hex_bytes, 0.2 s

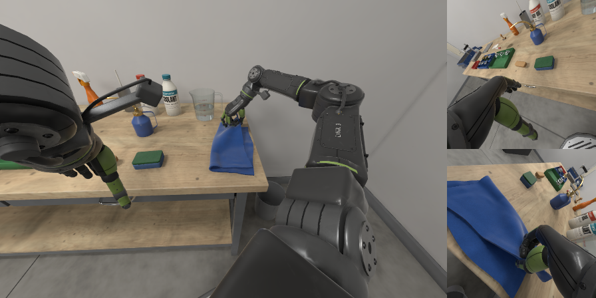R 55 350 592, 9 99 9, -96 11 -24, 0, tips 9 30 125, 20 36 95, 5 38 93, -13 85 121, -28 49 109. L -211 229 180, 0 100 0, 73 0 -68, 96, tips 15 12 123, 21 -106 124, 4 -106 125, -13 -107 122, -28 -104 102. Head -47 39. Camera 394, 0 63 78, 100 0 0

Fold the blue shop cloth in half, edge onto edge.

7F68178009BE87E837FFF8008008008008008008008008008008008008008008007F97FB801800800801000800800800800800800800800800800800800800800800800800
